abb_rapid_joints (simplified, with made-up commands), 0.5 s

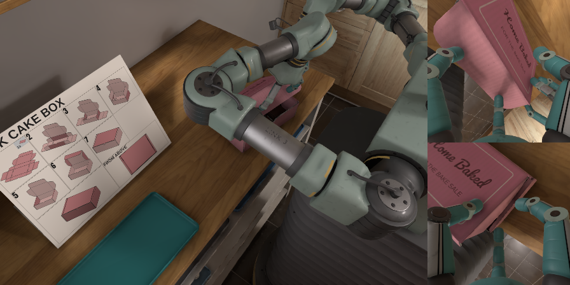R joints 79 58 -66 120 -106 92 -46, 437 -178 990, 9 49 -86, -15 -85 -50, 55, tips 0 -35 146, 31 18 147, -31 18 146. L joints 101 9 -79 121 -139 123 56, 404 -40 1038, 37 -8 -93, 90 -20 38, 108, tips 0 62 147, 54 -31 146, -54 -31 146. Torso joints 324. Base. Camera 103 619 1686, 37 -50 -78, -79 -61 1
T_ROB_R: MoveAbsJ [79.1,57.9,-65.7,119.8,-105.7,92.2,-46.0], v10, fine, tool0;
T_ROB_R: g_MoveTo 54.7;
T_ROB_R: Set_thumb [0.0,-34.6,146.0];
T_ROB_R: Set_index [31.0,17.8,146.7];
T_ROB_R: Set_middle [-31.0,17.8,146.4];
T_ROB_L: MoveAbsJ [101.3,9.0,-78.8,120.9,-138.6,123.2,55.8], v10, fine, tool0;
T_ROB_L: g_MoveTo 108.3;
T_ROB_L: Set_thumb [0.0,62.2,146.6];
T_ROB_L: Set_index [53.6,-31.2,146.5];
T_ROB_L: Set_middle [-53.9,-31.0,146.2];
Set_torso [323.9];
Set_base [0.0,0.0,0.0];

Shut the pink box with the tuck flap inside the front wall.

T_ROB_R: MoveAbsJ [78.2,58.3,-65.8,121.2,-106.2,91.4,-45.1], v20, fine, tool0;
T_ROB_R: Set_thumb [0.0,-34.8,146.3];
T_ROB_R: Set_index [31.1,18.0,146.7];
T_ROB_R: Set_middle [-31.5,18.2,146.3];
T_ROB_L: MoveAbsJ [98.7,9.0,-81.1,122.7,-141.2,121.9,57.9], v50, fine, tool0;
T_ROB_L: g_MoveTo 108.6;
T_ROB_L: Set_thumb [0.0,62.4,146.2];
T_ROB_L: Set_index [54.0,-31.2,146.5];
T_ROB_L: Set_middle [-54.0,-31.0,146.1];
Set_base [-0.1,0.0,0.0];
